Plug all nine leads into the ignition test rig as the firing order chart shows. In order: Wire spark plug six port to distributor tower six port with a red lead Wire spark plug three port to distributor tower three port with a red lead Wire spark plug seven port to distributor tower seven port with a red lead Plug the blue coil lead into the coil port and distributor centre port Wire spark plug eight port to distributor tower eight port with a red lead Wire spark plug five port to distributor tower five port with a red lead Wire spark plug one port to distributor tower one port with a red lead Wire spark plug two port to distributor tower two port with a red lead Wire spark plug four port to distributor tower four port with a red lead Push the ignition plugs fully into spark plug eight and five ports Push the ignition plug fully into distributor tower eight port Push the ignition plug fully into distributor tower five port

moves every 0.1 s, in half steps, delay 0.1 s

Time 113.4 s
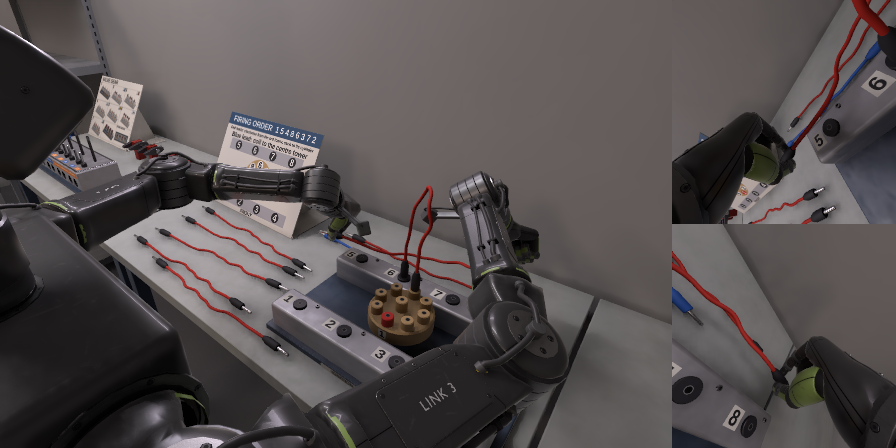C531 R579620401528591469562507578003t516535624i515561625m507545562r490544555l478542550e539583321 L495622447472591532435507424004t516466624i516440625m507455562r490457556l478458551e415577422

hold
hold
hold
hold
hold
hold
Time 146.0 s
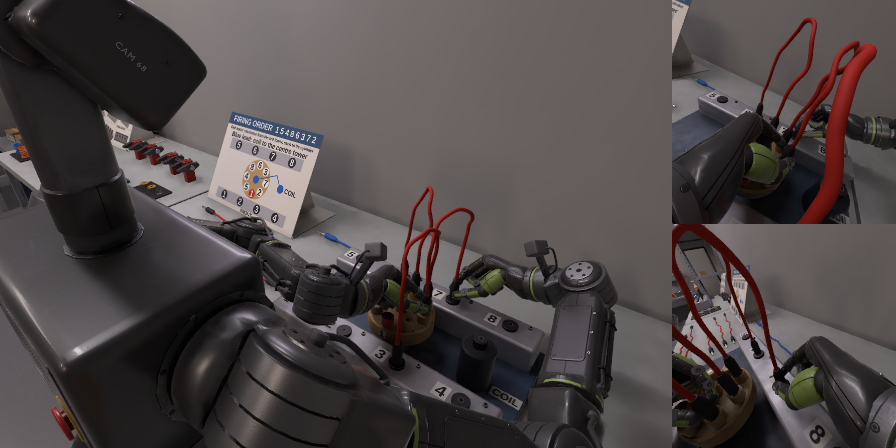C531 R553627401424564509504491600002t518536623i516560625m506545563r490543555l478542550e552614311 L533620383582557496495500400002t517463623i516439625m507454562r490457555l478458551e450610419

R497516499t501510497i502488497 Lt500489496i501512496
R497512499t499499500i499501500 L500516500t498501500i499499500
R497506499t499497500i499503500 L500510500t498503500i499497500
R498496496t498496499i499505499 L498498501t498504500i500495500
R504482496t497494500i499506499m500499505r500498504l501498503 L487480502e503488505
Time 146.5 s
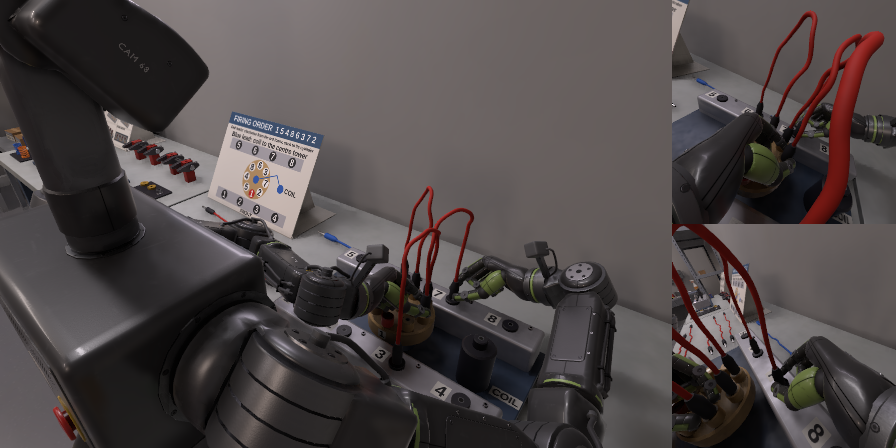C531 R554628401424564508504492600006t518533623i516563626m506545563r490543555l478542550e552614311 L533621384581559496495500400006t516467624i515436625m507454562r490457555l478458551e450610419

R513468496m500499504r500499504l501497504 L473468500t500502500i500499500e501484511
R525458497499502498500t498497501i499501500m500499508r500498507l500498504 L463462502501500502500i500502500
R533452499497504495500i500499501m500500505r500499504 L459456507503502505500t500504500i500501500m500501505r500502504l501502504
R528448511494506487500l500501504 L459452520506508513500t500503501m500501506l500501503
R516450523488510481500m500500502r500500502 L460454536510512520500t500503501i499499500m500503506r500502507l501502506
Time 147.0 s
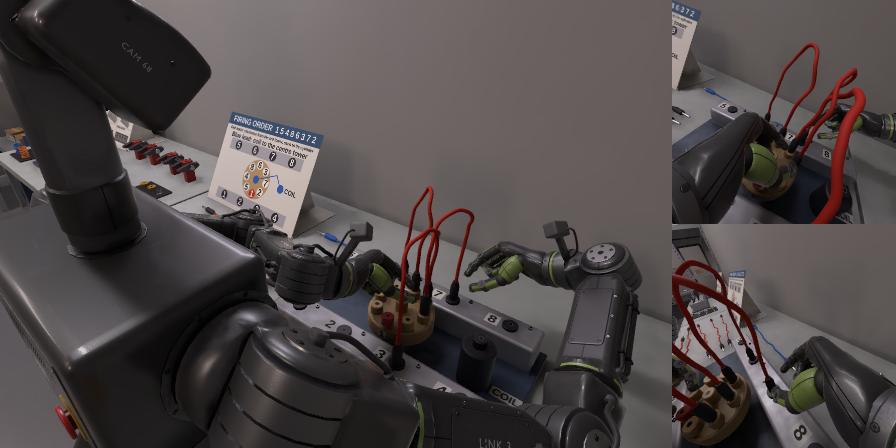C531 R562617401427568508506494600013t515527624i515567626m507544571r490540562l478540555e556606313 L524610386577563495492501400011t515471624i516435625m507455566r490458558l478460553e449605424

R505460538486514476500m500500502r500500502 L456464555515514526500m500503505e466454553
R498472550484514472500m500500502r500500502l500500501 L452476570517516530500m500501504r500500502l501500502e448436566
R493478555482514473500m500500502r500500502 L449484581515516530500r500500502l500500502e428428571
R493482553484516472500m500500502r500500502 L449490587515516530500m500500502r500500502e416440561
R492488551483516470500l501499501 L452494588515516530500m500500502l500501502e414456547
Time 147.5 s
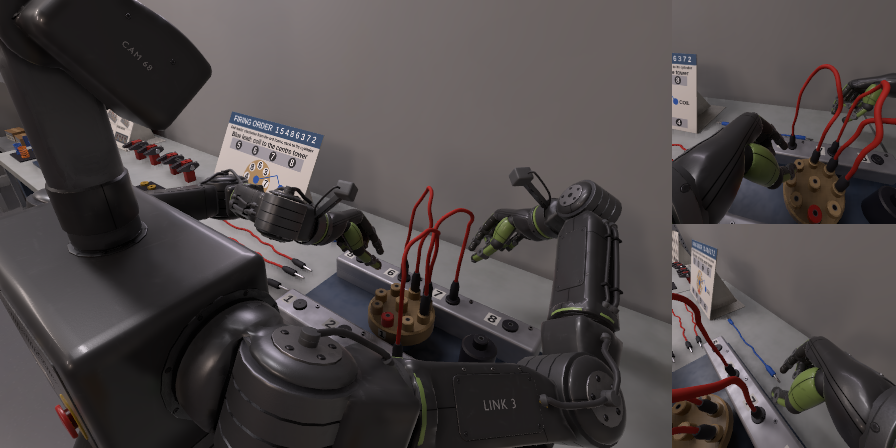C531 R563611413444583505518506598013t515528624i515567626m507543573r490540565l478540558e558598321 L512605403559580495478510403012t515473624i515434625m507457571r490459563l478461557e437593437

R491490549483516470500 L457496588515516530500r500500502e412462539
R489492546484516472500 L458496592515516530500l501500501e413460532
R488494544484516472500l500499501 L459496594515516530500m499499501r500501501
R485494543483516470500 L461498593515516530500
R483492542483516470500 L462500595517516530500
